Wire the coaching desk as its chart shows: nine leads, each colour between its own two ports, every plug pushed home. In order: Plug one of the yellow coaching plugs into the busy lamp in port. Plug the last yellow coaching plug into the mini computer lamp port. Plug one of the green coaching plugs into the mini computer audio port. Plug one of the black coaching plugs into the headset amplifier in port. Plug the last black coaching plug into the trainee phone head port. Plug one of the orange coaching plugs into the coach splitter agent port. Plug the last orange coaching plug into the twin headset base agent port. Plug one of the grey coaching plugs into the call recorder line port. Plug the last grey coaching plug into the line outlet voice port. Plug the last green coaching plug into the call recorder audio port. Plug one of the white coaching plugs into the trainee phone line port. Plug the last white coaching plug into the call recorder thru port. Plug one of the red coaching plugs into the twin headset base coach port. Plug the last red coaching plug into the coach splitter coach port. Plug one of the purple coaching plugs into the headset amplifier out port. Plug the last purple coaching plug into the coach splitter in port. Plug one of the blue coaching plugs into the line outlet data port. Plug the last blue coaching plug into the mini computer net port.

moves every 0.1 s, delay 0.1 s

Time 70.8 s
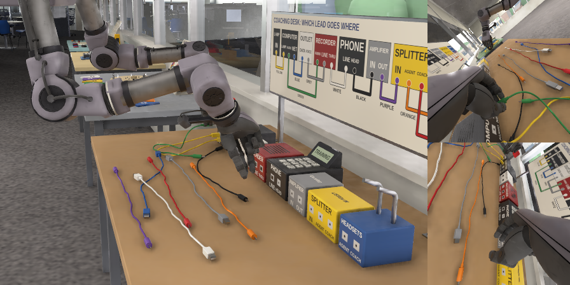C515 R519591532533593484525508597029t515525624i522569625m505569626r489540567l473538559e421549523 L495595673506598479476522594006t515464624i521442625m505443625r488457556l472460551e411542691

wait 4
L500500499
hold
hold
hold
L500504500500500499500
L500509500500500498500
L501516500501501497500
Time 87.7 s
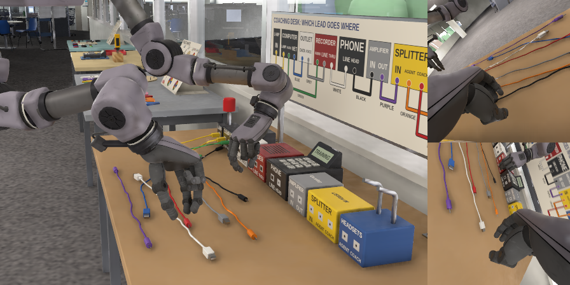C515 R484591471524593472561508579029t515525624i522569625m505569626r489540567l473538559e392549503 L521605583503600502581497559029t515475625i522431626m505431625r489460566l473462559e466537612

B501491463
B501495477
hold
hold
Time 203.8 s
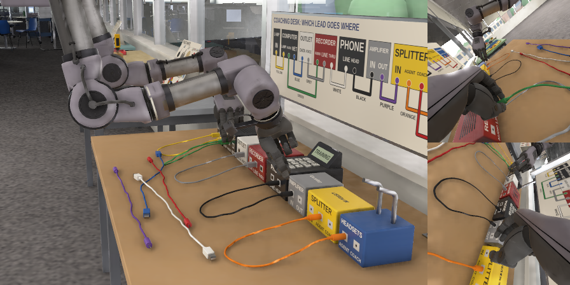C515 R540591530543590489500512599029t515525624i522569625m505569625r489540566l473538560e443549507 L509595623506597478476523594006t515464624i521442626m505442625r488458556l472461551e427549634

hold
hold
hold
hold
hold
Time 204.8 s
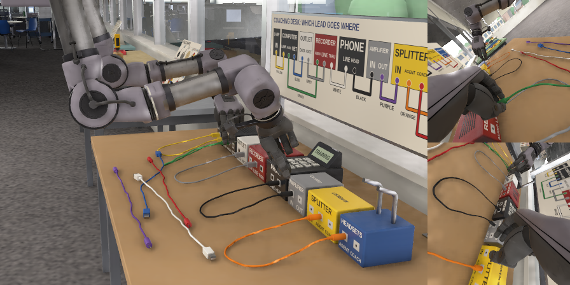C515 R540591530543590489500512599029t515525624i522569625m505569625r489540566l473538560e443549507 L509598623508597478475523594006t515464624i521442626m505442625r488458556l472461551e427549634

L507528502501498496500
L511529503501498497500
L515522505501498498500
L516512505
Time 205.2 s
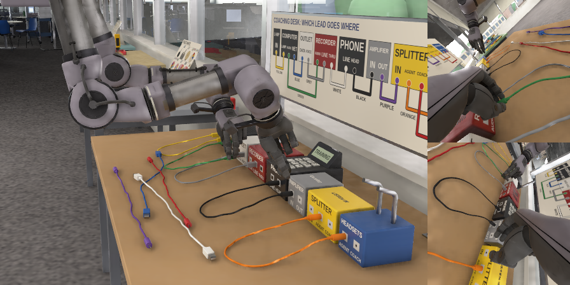C515 R540591530543590489500512599029t515525624i522569625m505569625r489540566l473538560e443550507 L513610624513597479474523594006t515464624i521442626m505442625r488458556l472461551e429548635

L514506504
L511503503501500500500
L507501502
L505500501
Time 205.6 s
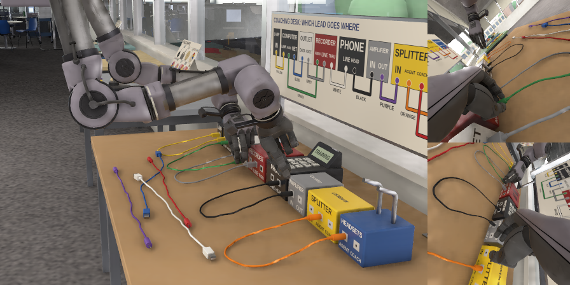C515 R540591530543590489500512599029t515525624i522569625m505569625r489540566l473538560e443550507 L519612626514597480473523594006t515464624i521442626m505442625r488458556l472461551e436546636

L504500501
L504500501
L504499501500499499500
L503499501
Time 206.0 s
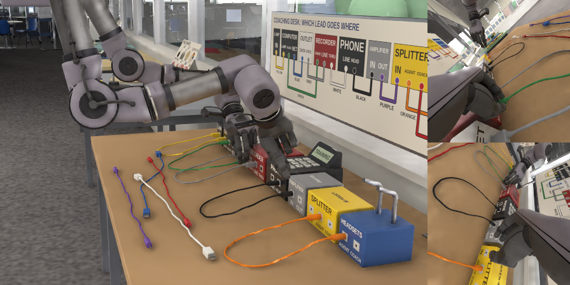C515 R540591530543590489500512599029t515525624i522569625m505569625r489540566l473538560e443549507 L520612626514597480473523594006t515464624i521442626m505442625r488458556l472461551e438545637

L503499501501498498500
L503498501502498496500
L503498501502498495500
L504498502501499496500
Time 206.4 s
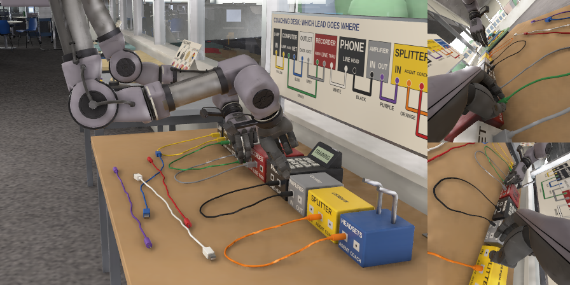C515 R540591530543590489500512599029t515525624i522569625m505569625r489540566l473538560e443549507 L521612626518597482472522593006t515464624i521442626m505442625r488458556l472461551e437545636

L504498502
hold
hold
hold
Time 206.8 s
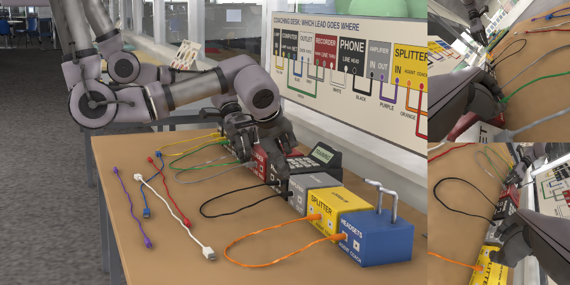C515 R540591530543590489500512599029t515525624i522569625m505569625r489540566l473538560e443549507 L521612626520596483472523593006t516464624i521442626m505443624r488458556l472461551e435546636

L506498503501501499500t504472487i499518492m500512494r500499500l500499500
L508497504501502499500t504470486m500513494
L508497504500502499500t504469486i498519492
L505498503t503470485
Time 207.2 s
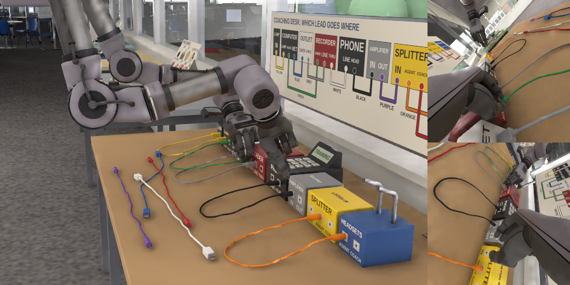C515 R540591530543590489500512599029t515525624i522569625m505569625r489540566l473538560e443549507 L522611627520596483474522594005t516463624i521442626m505444624r488457556l472460551e437545636

L503498502500498499500
L501499500500497499500t502477490i499515494m500510495
L501499500t501492497i500506498m500504498
Lt500501500i500500499m500500499
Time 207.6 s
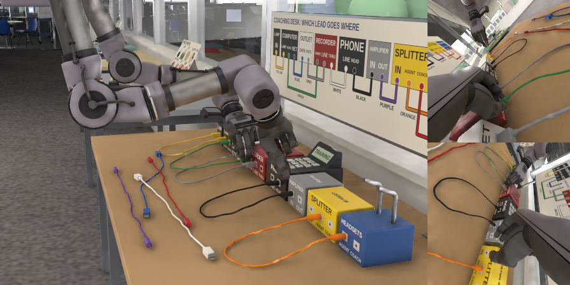C515 R540591530543590489500512599029t515525624i522569625m505569625r489540566l473538560e443549507 L522611627521596482472523593005t516462624i521442626m505443625r488457556l472460551e436546636

Li500499500m500499500
Lt500501500
Li500499500m500499500
Lt500503500i500497500m500497500
Lt500504500m500496500
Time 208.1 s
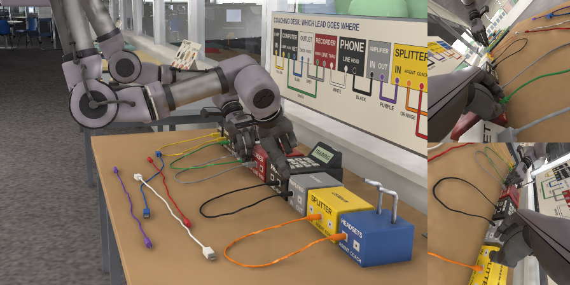C515 R540591530543590489500512599029t515525624i522569625m505569625r489540566l473538560e443549507 L523611627521596483472523593009t516465624i522440626m505442625r488457556l472460551e436546636

Lt500503500i500497500m500498500
Lm500499500r500502504l500501503
L499500500t499501500r500501505l501502505
L496503498501501498500m500499501r500501505l501502506
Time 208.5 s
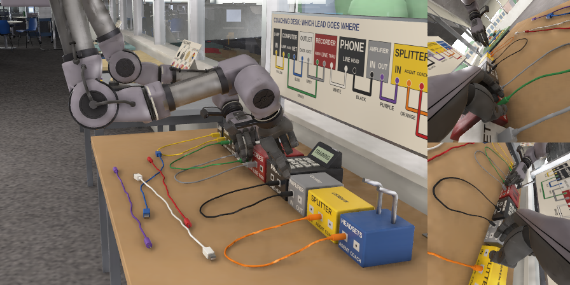C515 R540591530543590489500512599029t515525624i522569625m505569625r489540566l473538560e443549507 L523611627521596483472523593016t516468624i522437626m505439625r488457556l472460552e436546636

L493505497502502496500i500501500r500501505l500501505
L494504497r500501505
Lr500501504l500500502
hold
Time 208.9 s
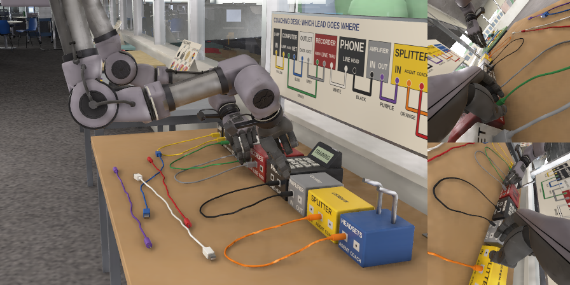C515 R540591530543590489500512599029t515525624i522569625m505569625r489540566l473538560e443549507 L521613626524596484475522594016t515469624i522437626m505438625r489459563l473462558e433547635

Li500503500m500502500r500501501
Lt500497501i499507500m500505500
Lm500505500
Lt500496500i499507499m500506499
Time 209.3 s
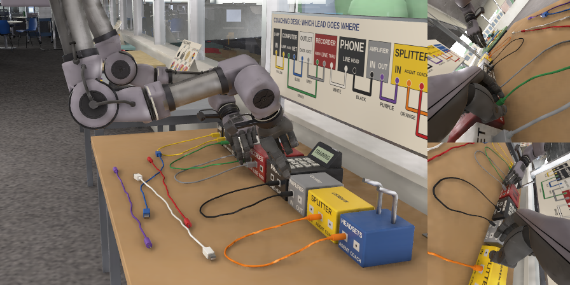C515 R540591530543590489500512599029t515525624i522569625m505569625r489540566l473538560e443549507 L521613626524596484475522594012t515468624i521441626m505440626r489460566l473462559e433547635

Lt500499500i500502499m500503500
Lt501486496i499508497m500506497r500500499l500500499
L500500501t503474489i499514494m500511494r500500497l500500497
Lt504465483i498519492m500515491
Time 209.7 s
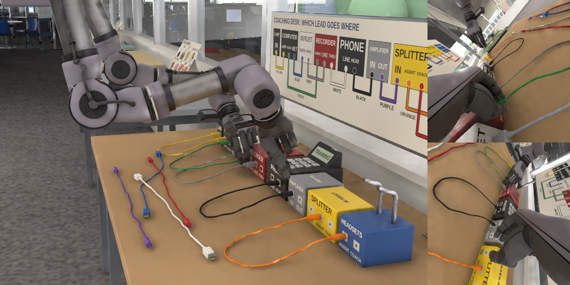C515 R540591530543590489500512599029t515525624i522569625m505569625r489540566l473538560e443549507 L521612626524596484475522594009t515467625i521443626m505443626r489460566l473462559e433547635

Lt504467484r500500497
Lm500516492r500500497l500500498
Lt505469485l500500498
Li498520491m500516491r500500497l500500498
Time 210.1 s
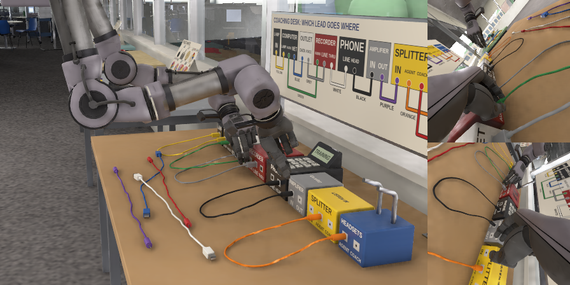C515 R540591530543590489500512599029t515525624i522569625m505569625r489540566l473538560e443549507 L521613626524596484475522594006t514464624i521444626m505443625r489460561l473462556e433547635

Lr500499497l500499498
hold
L504499502500502500500r500499498l500499498
L507498503500505500500
L510497504500505499500r500499498l500499498
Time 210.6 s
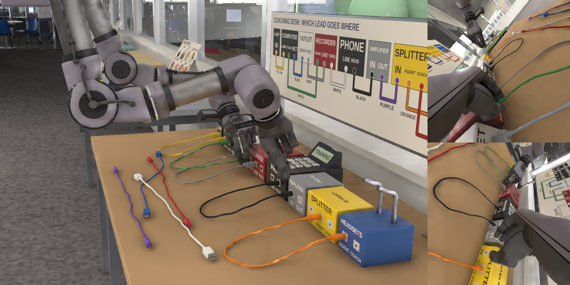C515 R540591530543590489500512599029t515525624i522569625m505569625r489540566l473538560e443549507 L521613626524596483476522594006t515464624i521443626m505443625r488459558l473461553e434546636

L512497505500504499500
L512497506500504499500
L513496506501503499500
L511496506501502499500
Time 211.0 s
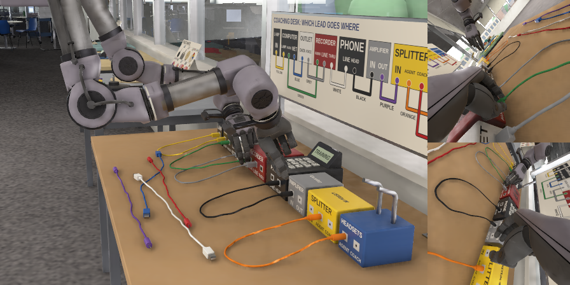C515 R539591530543590489500512599029t515525624i522569625m505569625r489540566l473538560e443549507 L522613626522596481483523596006t517464624i521443626m505443625r488458556l472460551e439544638

L510497505
hold
hold
L505498502501495499500
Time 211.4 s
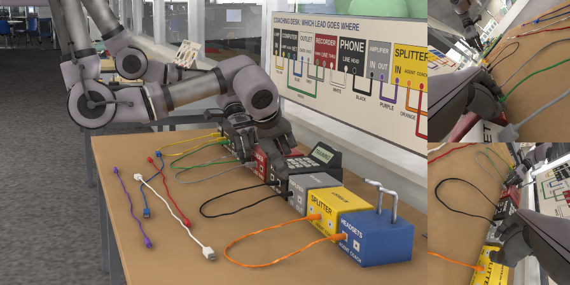C515 R539591530543590489500512599029t515525624i522569625m505569625r489540566l473538560e443549507 L523612627522596480485523596006t517464624i521443626m505443625r488458556l472460551e441543638

L502498499501491499500t501476490i499515494m500512495r500499500
L501498499501493499500t500491497i500505498m500504498
Lt501500500i500499500m500500499r500501500
Lt501500500m500500499r500501500
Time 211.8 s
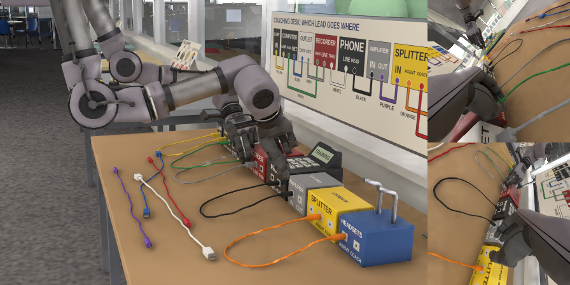C515 R540591530543590489500512599029t515525624i522569625m505569625r489540566l473538560e443550507 L522612626524596483478522595007t516465624i521443626m505443625r488457556l472460551e436546636

Lt501500500i500499500m500500499
L501500500t500500499i500499500m500499500
Lt500502499i500497500m500497500
Lt499506499i501492499m500493500r500501503l500501502
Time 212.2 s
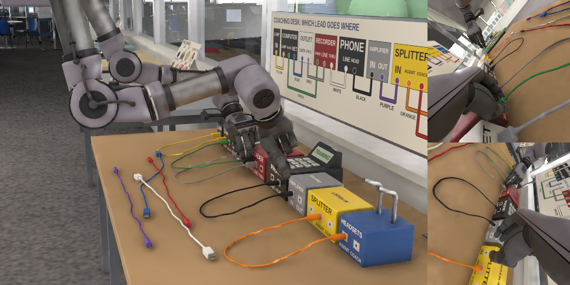C515 R540591530543590489500512599029t515525624i522569625m505569625r489540566l473538560e443549507 L523612627524596484477522595011t518467624i522440626m505441625r488459556l472460551e436546636

Lt498509500m500492500r500501505l500501504
Lt498506501r500502506l500501504
Lt498502501i500498500m500498501r500501506l500501505
Lr500500505l500501504
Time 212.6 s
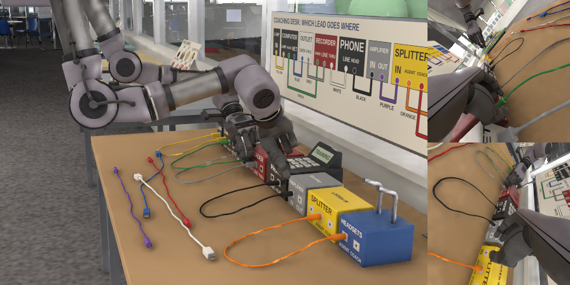C515 R540591530543590489500512599029t515525624i522569625m505569625r489540566l473538560e443549507 L523612626524596484477522595027t516475624i522433625m505433625r489460561l473461555e436546636

Li500501500l500501504
Lt500499500
Lr500500501
Lr500500501
hold
Lr500500501
hold
Lr500500501
L500501499
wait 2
Lr500500502
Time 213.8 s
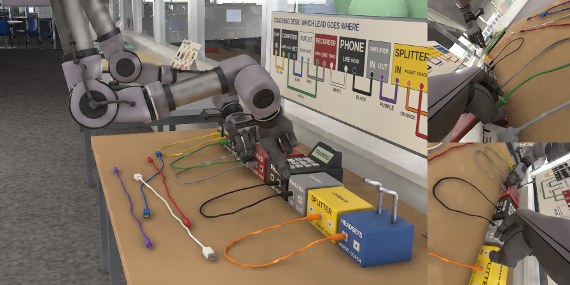C515 R540591530543590489500512599029t515525624i522569625m505569625r489540566l473538560e443549507 L523612626524596484477522595025t515473625i522433625m505433626r489460566l473462560e436546636

hold
L499500499t500502500i500498500m500498500
L497497499
L492492498m500498500
L488485497i500499500r500500499
L483481497
